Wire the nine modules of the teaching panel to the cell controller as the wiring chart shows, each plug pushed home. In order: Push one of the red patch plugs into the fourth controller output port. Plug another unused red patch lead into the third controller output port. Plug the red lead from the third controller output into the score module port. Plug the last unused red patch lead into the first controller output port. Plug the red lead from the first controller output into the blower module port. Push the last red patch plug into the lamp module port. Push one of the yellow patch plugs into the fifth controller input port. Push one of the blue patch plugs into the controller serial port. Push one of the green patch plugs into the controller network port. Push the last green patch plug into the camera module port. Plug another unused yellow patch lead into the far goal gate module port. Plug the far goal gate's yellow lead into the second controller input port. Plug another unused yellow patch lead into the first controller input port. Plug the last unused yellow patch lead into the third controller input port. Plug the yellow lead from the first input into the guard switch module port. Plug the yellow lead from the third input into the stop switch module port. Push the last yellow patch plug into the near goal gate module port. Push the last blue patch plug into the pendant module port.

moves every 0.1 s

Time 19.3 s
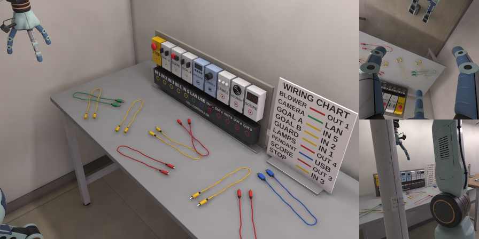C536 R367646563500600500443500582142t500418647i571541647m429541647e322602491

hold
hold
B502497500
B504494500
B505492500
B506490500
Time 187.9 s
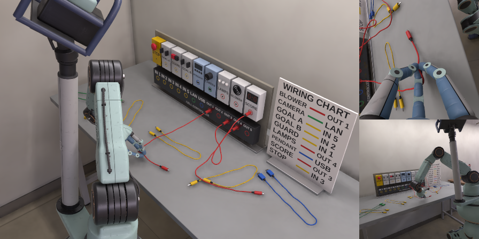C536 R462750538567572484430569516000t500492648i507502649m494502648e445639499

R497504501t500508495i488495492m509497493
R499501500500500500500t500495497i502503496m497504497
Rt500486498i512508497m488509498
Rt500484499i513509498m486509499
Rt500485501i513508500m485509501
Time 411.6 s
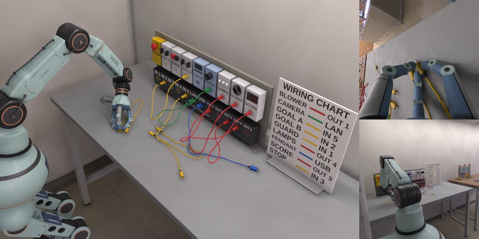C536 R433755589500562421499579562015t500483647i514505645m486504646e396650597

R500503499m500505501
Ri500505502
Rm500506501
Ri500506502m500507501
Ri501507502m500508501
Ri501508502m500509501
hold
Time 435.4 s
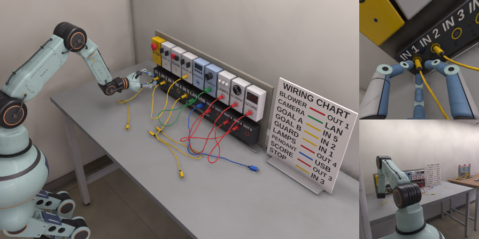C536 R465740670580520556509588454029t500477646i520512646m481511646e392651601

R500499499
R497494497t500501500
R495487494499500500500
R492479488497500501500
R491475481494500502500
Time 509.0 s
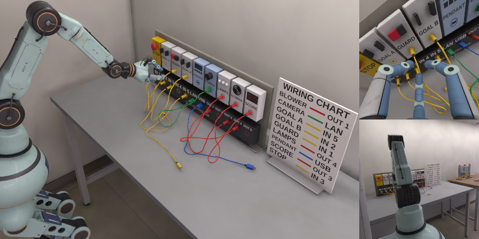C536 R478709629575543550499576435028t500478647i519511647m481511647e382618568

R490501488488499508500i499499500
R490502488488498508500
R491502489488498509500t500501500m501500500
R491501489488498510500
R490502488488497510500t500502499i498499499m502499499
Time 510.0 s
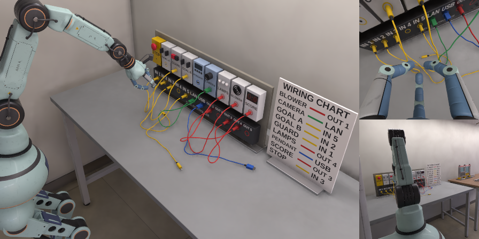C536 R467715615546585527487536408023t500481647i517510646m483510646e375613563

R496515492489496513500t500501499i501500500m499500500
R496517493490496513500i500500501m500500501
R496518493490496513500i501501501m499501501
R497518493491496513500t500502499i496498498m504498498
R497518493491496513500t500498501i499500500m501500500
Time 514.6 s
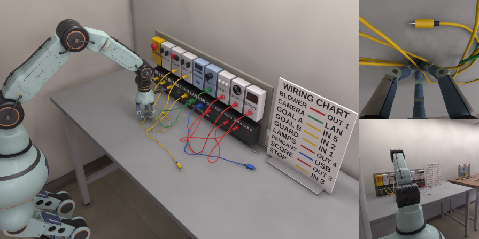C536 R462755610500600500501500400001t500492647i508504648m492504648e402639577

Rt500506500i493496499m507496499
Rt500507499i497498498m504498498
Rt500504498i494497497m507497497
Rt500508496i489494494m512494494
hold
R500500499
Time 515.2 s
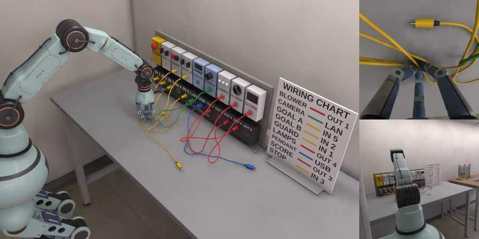C536 R462755610500600500501500400000t500495647i506504648m494503648e402639577

R499496498
R497491494
R494488490
R493487487
R492488485
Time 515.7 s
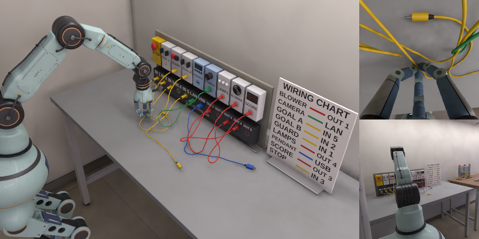C536 R460750607501600500501500400000t500494648i507501648m495501648e399634574

R493493488
R496498493
R499499498
R500500500
hold
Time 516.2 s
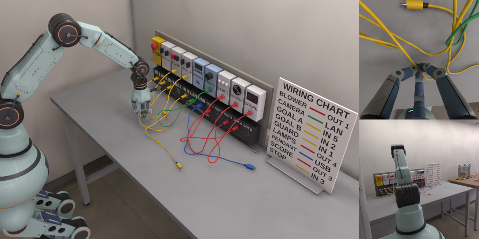C536 R458748604500600500501500400000t500495648i505502648m496503648e397631573

hold
hold
hold
hold
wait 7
R500500499
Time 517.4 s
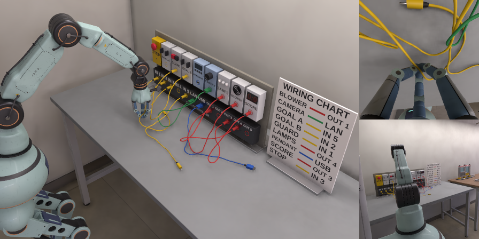C536 R458748604500600500501500400000t500495648i505502648m496503648e397631573

R498499492
R495499486
R491500484
R488501485
R485501487
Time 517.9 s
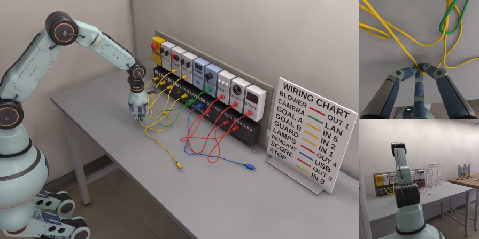C536 R455748597500600500501500400000t500495648i505502648m496503648e395628570

R484500489
R483501492
R482501496
R482501500
R483501503
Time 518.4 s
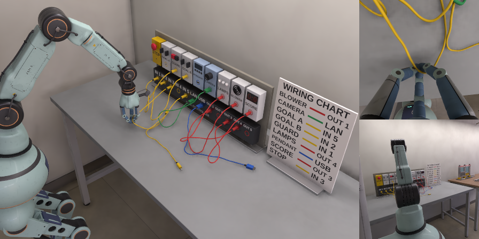C536 R445748594500600500501500400000t500495648i506502648m496503648e390623568

R483501506
R483501508
R484500510
R485500513
R486500513
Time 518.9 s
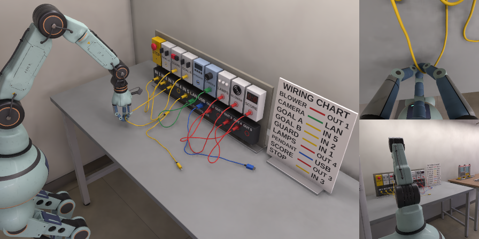C536 R436749599500600500501500400000t500495648i506502648m496503648e386621570

R487500514
R487500514
R487500514
R487500514
R489500512
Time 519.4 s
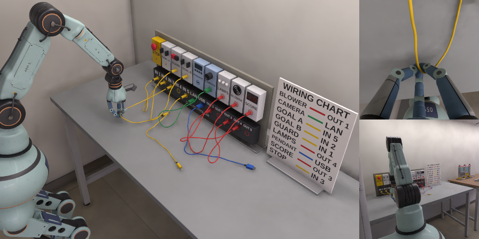C536 R429749607500600500501500400000t500495648i506502648m496503648e383621573

R493500506
hold
hold
R500500500
hold
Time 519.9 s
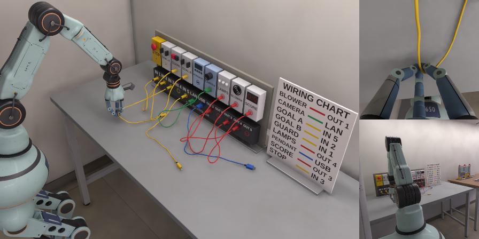C536 R428749609500600500501500400000t500495648i506502648m496503648e383621573

hold
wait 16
R494500503
R489500505
R486500505
R486500503
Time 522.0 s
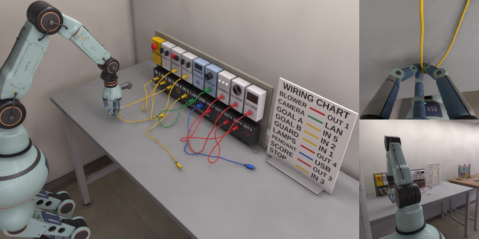C536 R424749610500600500501500400000t500495648i506502648m496503648e381620574

R486500503
R485500503
R484501502
R484501502
R485501501
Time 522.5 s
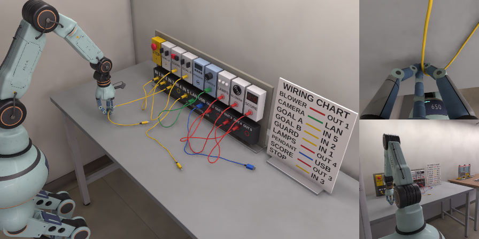C536 R416749612500600500501500400000t500495648i506502648m496503648e377618574

R486501500
R486501500
R486501499
R491500499
hold
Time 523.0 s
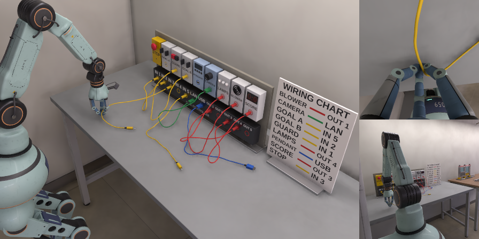C536 R409750612500600500501500400000t500495648i505502648m496503648e375616573

hold
hold
hold
hold
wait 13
R500506500
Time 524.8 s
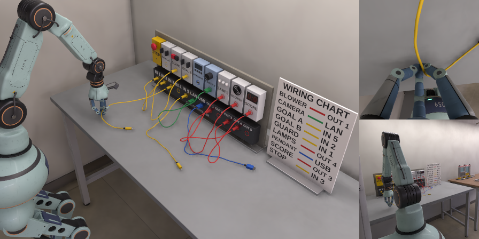C536 R409750612500600500501500400000t500495648i505502648m496503648e375616573

R500512500m508495495
R501511500t500501498i496499497m503498497
R500507500t500500498i498500497m501499497
R500503500t500484500i511507498m488507498
R500498499t500487499i514509499m485509499
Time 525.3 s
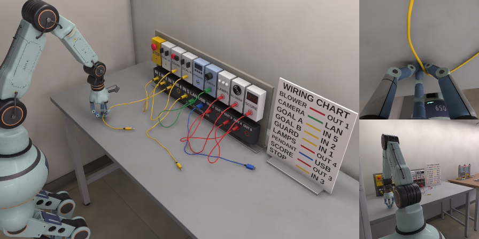C536 R409754612500600500501500400005t500488647i509505646m492505646e377619576

R500489499t500485500m486508500
R500480500t500498500i504503501m496502501
R503475498t500497500i503502500m497501500
R507474496i501501500
R506484497
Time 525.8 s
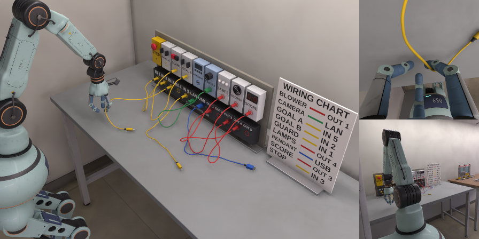C536 R411743610500600501501501400026t500479647i519511646m482510646e372614570

R502495499m499501500
hold
hold
hold
hold
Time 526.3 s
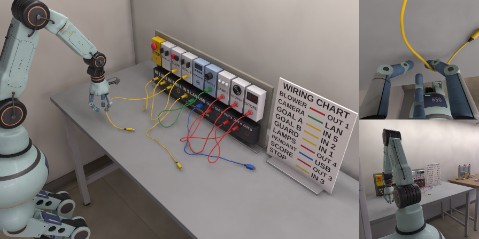C536 R411742610500600500501500400028t500478646i519511647m481511646e372613569

hold
hold
hold
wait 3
R502500499500498498500
R504499498500497495500i499500500
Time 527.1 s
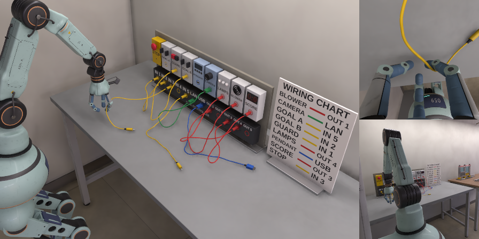C536 R411742610502600500503500400028t500478646i519511647m481511646e372613569

R506498496500495491500t500504499i495497498m505497498
R508497495500493489500t500503500i497498500m503498500
R509496494501492487500t500503499i497498499m503498499
R510496493502492486500t500502501i499499501m501499501
R510496493503493488500t500502499i498499499m502499499
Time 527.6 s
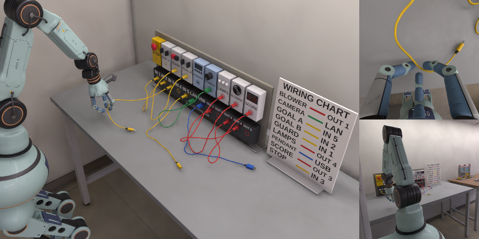C536 R417740607524597504516500401020t500482646i516509646m484509646e367611566

R509496494503494491500t500501501i499500501m501500501
R508497496503496494500t500502499i496498499m503498499
R505499497502497496500t500499501i501501501m498501501
Rt500500501i500500501m500500501
Rt500500501i501501501
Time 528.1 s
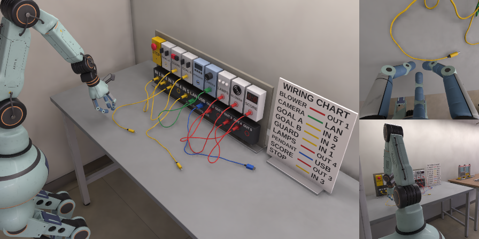C536 R420740605531594509522502402018t500483647i515509647m485509647e366609563

hold
hold
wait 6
R501499500502502500500
R502499500504505501500
R504500499505508502500
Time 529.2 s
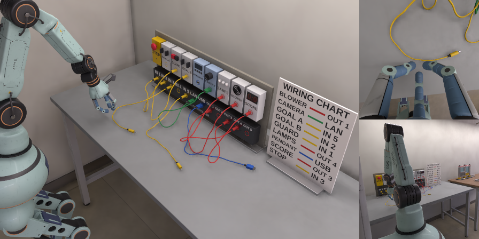C536 R420739605531594511517506402018t500483647i515509647m485508647e365609563

R505500499507510502500
R506499499508511502500
R506499498509512502500
R506500498509513501500
R506500498509514501500
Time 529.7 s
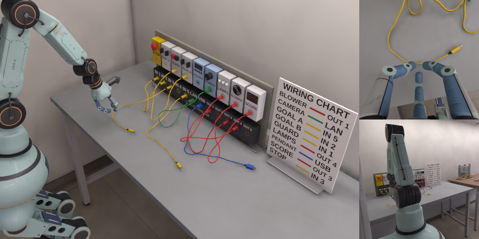C536 R424739605531593519494522403018t500483647i515509647m485508647e366609561

R505499498509513502500
R506499498509513501500
R506499498509513501500
R506499498508514501500
R507499498509514500500
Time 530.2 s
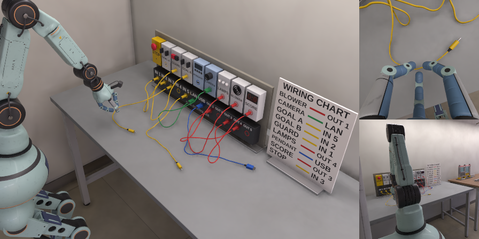C536 R427739604535590526469537413018t500483647i515509647m485508647e367609560

R507500498509514500500
R507500498509515500500
R507500498509515499500i500499500
R507500498508515499500
R507500498507515499500
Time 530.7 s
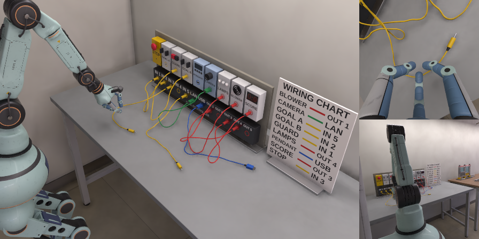C536 R431738603544585529447551432017t500483647i515508647m485508647e368609560

R507500499507515498500
R507500499507514498500
R507500498507515498500
R507500498507515497500
R506501497506515497500
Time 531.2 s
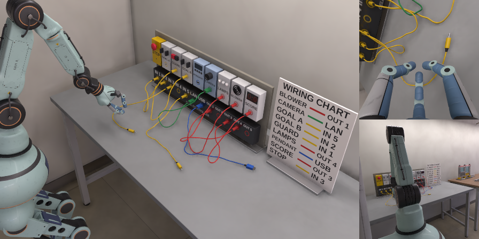C536 R435738602555579526433561457017t500483647i515508647m485508647e370610562

R504502495505516497500
R503502493504516497500
R502501493504516497500
R501501494503516497500
R501502494502516496500
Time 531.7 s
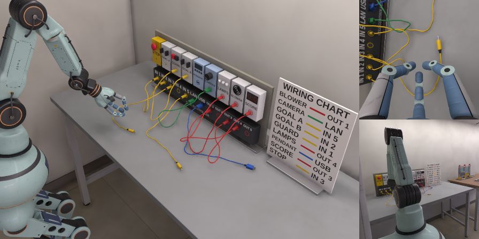C536 R437739598566574513428567483017t500483647i515508647m485508647e371612566

R502503493501516496500
R502502493501516496500
R502502493501516496500
R503502493500517496500
R503502494499517496500
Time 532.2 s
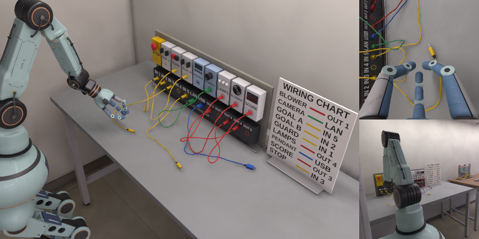C536 R438740594572569492431572507017t500483647i515508647m485508647e373615572

R502502494499516496500
R502502494499516496500
R502502493499517496500
R502503494499516496500
R502505494499516496500
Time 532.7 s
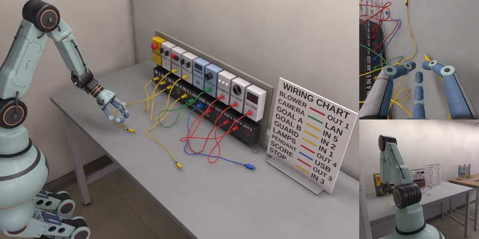C536 R439741589571563469442577525017t500483647i515508647m485508647e376620580

R501512496499513497500
R500520498499508499500
R500520499499504499500
R501516499
R501509500
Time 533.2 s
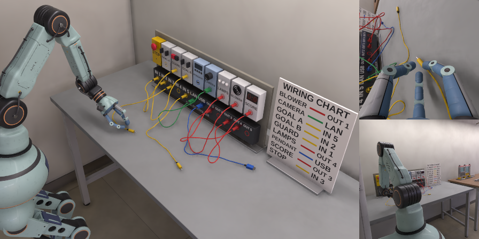C536 R440750588569561460447579530017t500483647i515508647m485508647e382629588

R500503500
hold
hold
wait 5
R508503497
R514506494501500501500
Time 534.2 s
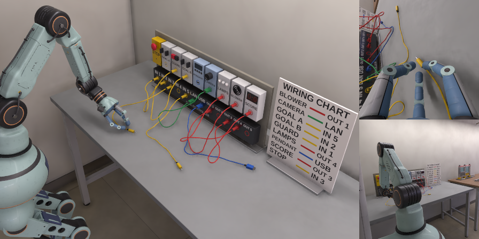C536 R441750588569561461447579530017t500483647i515508647m485508647e383630589

R513508494
R508509495
R503509498
R500508499
R500507500
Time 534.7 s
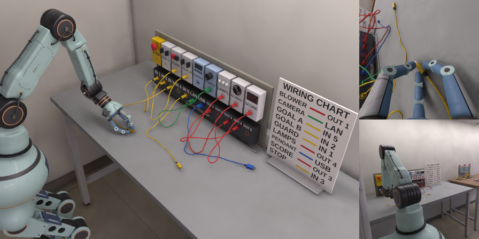C536 R445755586568562461446578531016t500483647i514506646m486506646e387633589

R501508500i500502500
Ri500504501m500504501
R501505499
Ri501507502m498507502
Rm498508502
Ri502509503m498509503
Rm498510503
Rt500506500i496507503m503507503
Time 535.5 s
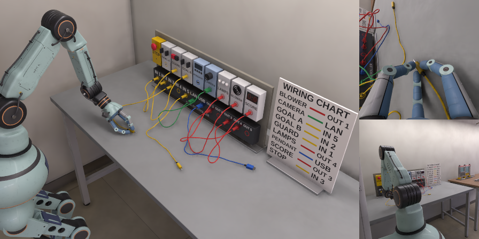C536 R445756586568562461446579531014t500483647i514502645m486502645e387634590

Ri496504502m503504502
R501505499i498505502m504503502
Rt500502498i496504499m503504499
Rt500506496i492502497m507502497
Rt500508495i489500495m510501495
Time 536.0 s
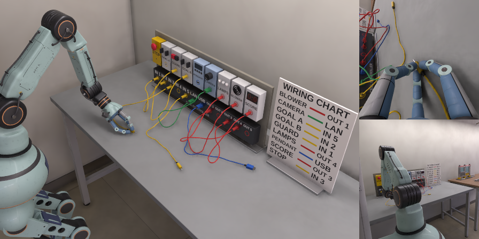C536 R445756586568562461446579531009t500487647i512501645m488501645e387634590

hold
Ri490501496
R501503500
R500501500
R500500500
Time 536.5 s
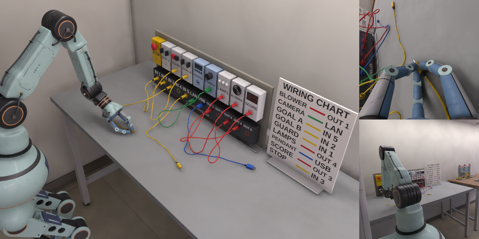C536 R445756586568562461446579531008t500488646i512502645m488502645e387634590

R500498500500500500500
R500496500
R500494500t500503499i489497495m510497496
R500489500m510496495
R500484502499499500500t500501500
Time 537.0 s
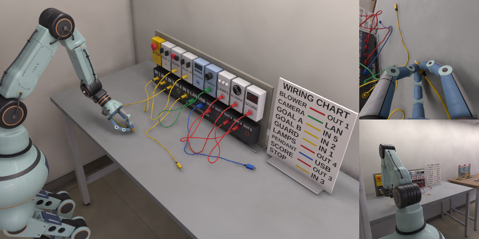C536 R445752586569562461446579530006t500491645i512503645m488503645e386631588

R499479507498496501500
R499475512498493501500m511497494
R498476518496489502500
R497480523494486502500
R497481526494485502500t500501499m511498495
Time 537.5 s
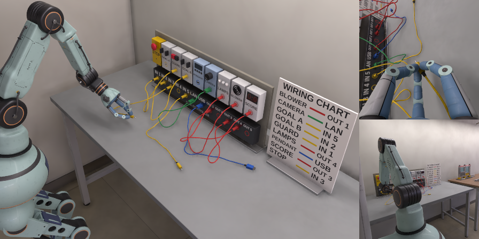C536 R444740595573561470440579514006t500491645i512503645m488503645e378623583

R497481526494485501500i488497494
R497481525494485500500
R497481525494485500500i488498494
R499481525494485500500t500501500
R499481526493485500500
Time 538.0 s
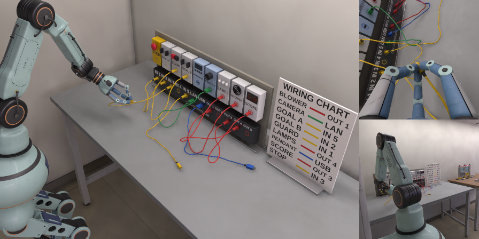C536 R443729610579559484439578487006t500491645i512503645m488503645e372618580

R500484527493485499500
R501487528493486499500
R502489530492486499500m512498494
R503489533492486498500
R503490533492486498500
